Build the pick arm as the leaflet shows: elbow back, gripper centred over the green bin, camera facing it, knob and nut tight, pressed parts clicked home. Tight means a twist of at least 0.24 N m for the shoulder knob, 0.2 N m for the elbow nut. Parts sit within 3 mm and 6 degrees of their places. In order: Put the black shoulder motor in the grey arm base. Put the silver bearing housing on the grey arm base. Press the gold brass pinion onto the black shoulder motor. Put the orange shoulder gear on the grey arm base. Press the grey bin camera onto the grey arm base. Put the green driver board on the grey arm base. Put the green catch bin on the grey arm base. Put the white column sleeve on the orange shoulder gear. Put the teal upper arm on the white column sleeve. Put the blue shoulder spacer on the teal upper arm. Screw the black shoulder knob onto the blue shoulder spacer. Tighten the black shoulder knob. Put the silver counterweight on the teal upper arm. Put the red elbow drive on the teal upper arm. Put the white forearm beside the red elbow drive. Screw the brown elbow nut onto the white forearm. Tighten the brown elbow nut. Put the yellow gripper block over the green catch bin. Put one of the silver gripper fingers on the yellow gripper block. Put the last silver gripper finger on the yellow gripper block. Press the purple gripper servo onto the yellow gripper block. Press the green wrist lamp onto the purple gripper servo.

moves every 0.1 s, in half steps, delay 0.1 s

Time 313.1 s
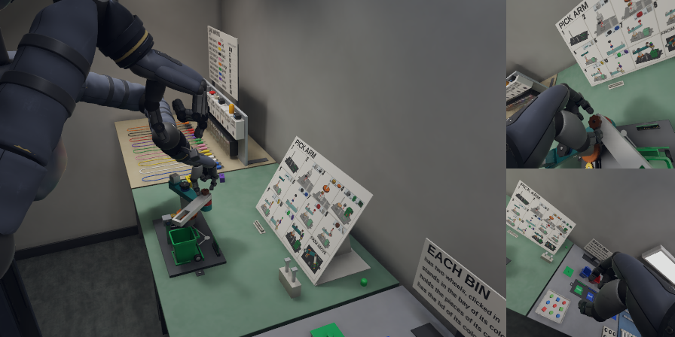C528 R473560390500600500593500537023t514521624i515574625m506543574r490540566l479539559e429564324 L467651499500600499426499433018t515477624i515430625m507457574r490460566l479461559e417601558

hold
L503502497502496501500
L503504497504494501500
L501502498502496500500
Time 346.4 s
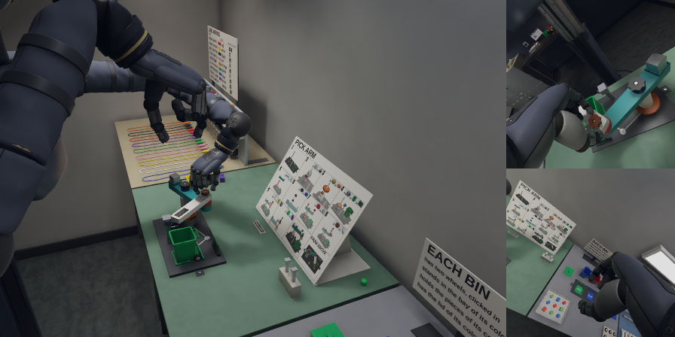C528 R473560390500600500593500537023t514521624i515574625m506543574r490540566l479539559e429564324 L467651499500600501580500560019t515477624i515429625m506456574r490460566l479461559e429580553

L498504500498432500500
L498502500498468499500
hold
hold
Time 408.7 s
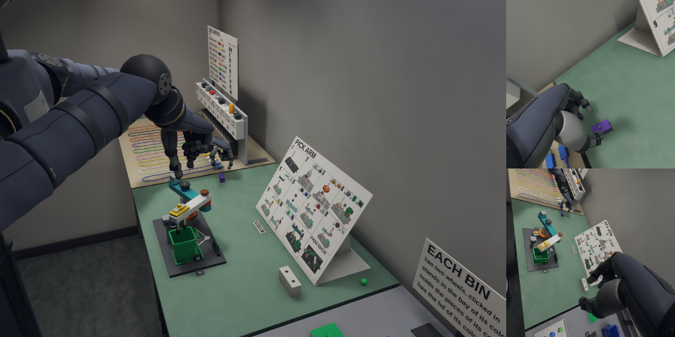C528 R470587411500600500531499595015t515526625i515568625m507544574r490540566l478539560e425558322 L472683598504598480402500482023t515479624i515426626m506457574r490459566l479461559e386592579

R504502491498494500500
hold
hold
R500500500500500500500
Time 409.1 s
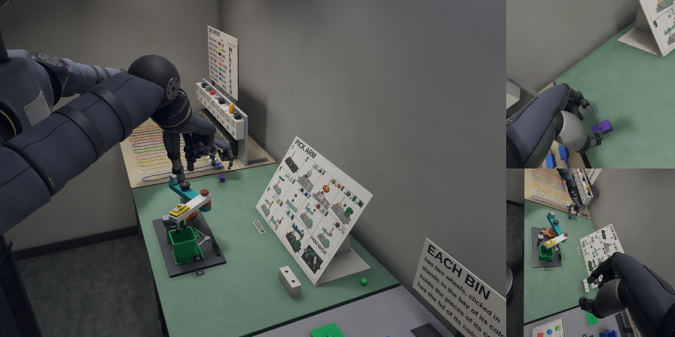C528 R470587410500600500528500596015t515526625i515568625m507544574r490540566l478539560e425559322 L472683598504598480402500482023t515479624i515426626m506457574r490459566l479461559e387592579

hold
hold
hold
L498514499
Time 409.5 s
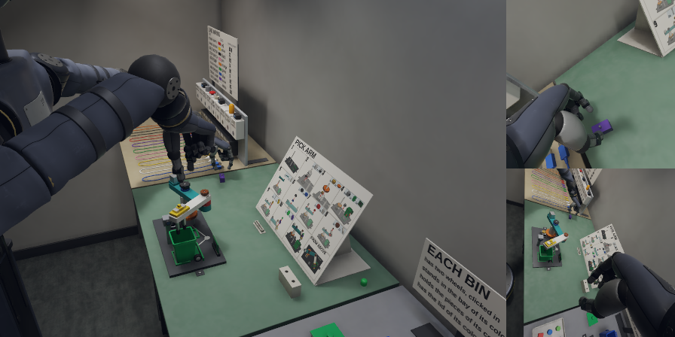C528 R470587410500600500528500596015t515526625i515568625m507544574r490540566l478539560e425559322 L472683598504598480402500482023t515479624i515426626m506457574r490459566l479461559e387592579

R498500500 L497530497
L498538499498500500500
L499536502
L500532502
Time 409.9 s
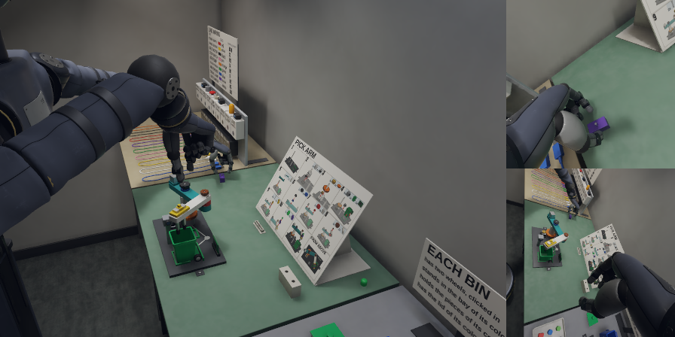C528 R470587410500600500528500596015t515526625i515568625m507544574r490540566l478539560e425559322 L472690598503598479402499482023t515479624i515426626m506457574r490459566l479461559e389598576

L500526500e506532482
L500516500e502522489
Le499508496
hold
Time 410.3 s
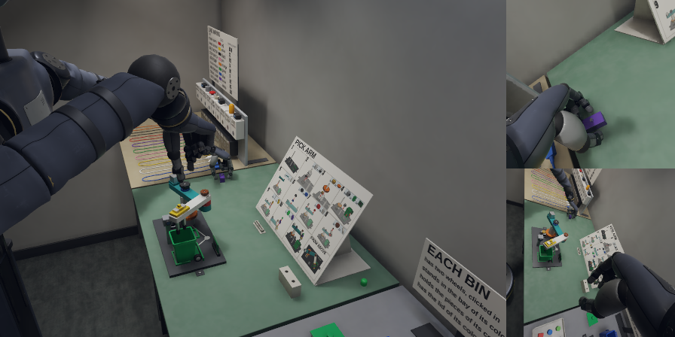C528 R470587410500600500528500596015t515526625i515568625m507544574r490540566l478539560e425559322 L472695598503598479402499482023t515479624i515426626m506457574r490459566l479461559e390603574

hold
L498500499t500496500i500505500
L496500499i500506500
Lt500496500
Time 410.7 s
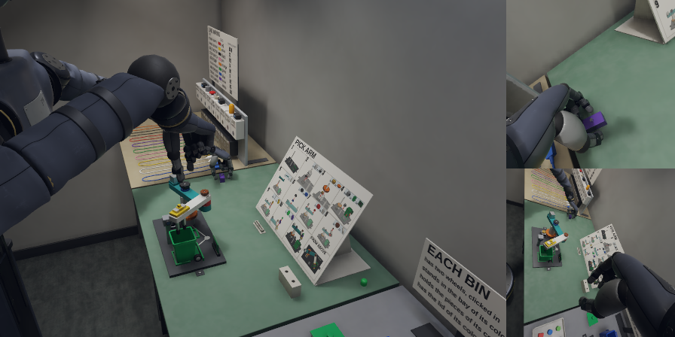C528 R470587410500600500528500596015t515526625i515568625m507544574r490540566l478539560e425558322 L472694598503598479402500482020t515478624i515428626m506457574r490459566l479461559e389603574

Lt500496500i500506500
L500500498i500506500
Lt500497500i500506500
Lt500496500i500506500
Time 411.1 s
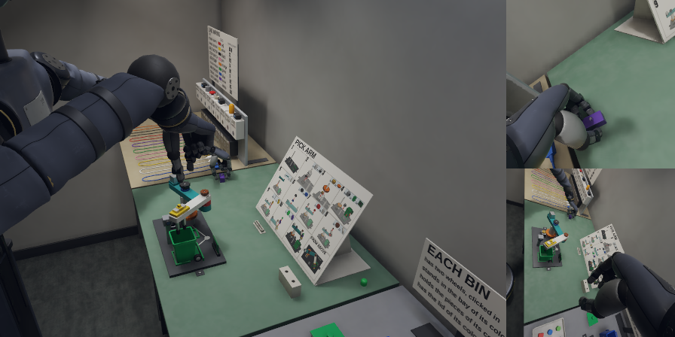C528 R470587410500600500528500596015t515526625i515568625m507544574r490540566l478539560e425558322 L471694597503598479402500482012t515473624i516436626m506457574r490459566l479461559e389603574

Li500506500
Lt500496500i501507500
Lt500498499i501505498
Lt500492497i501509496m500500498r500500498l500500498
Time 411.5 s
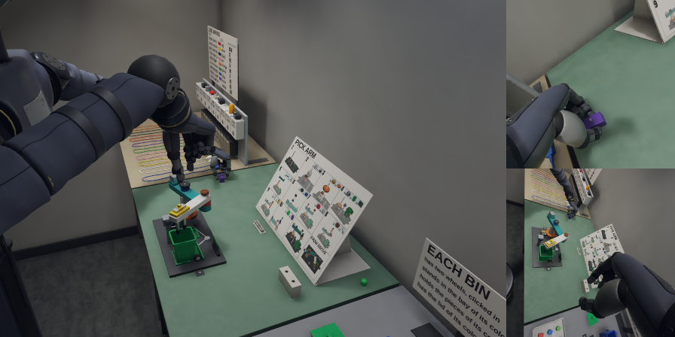C528 R470587410500600500528500596015t515526625i515568625m507544574r490540566l478539560e425558322 L471694597503598479402500482008t515472625i516440627m506457574r490459566l479461559e389603574

L500500500t501486496i502513495m500500497r500500497
Lt501484496l501500497
Lm500500497r500500497
Lt501486496i502514495m500500497r500500497l501499498
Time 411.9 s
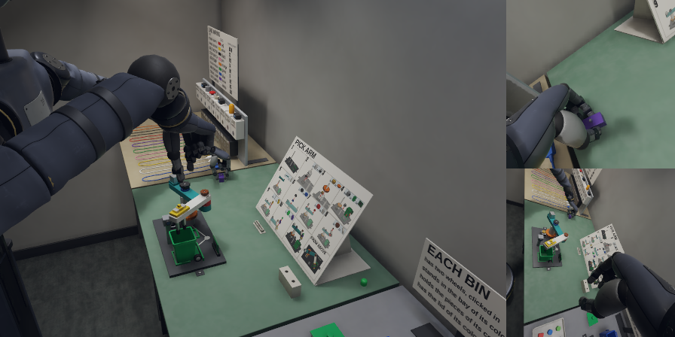C528 R470587410500600500528500596015t515526625i515568625m507544574r490540566l478539560e425558322 L471694597503598479402499482007t515470624i516440626m507456571r490459563l479461557e389603574

Lm500500497l500500498
Lm500500497r500500497l500500498
L500494500
L500472498m500500497r500499497l500499498
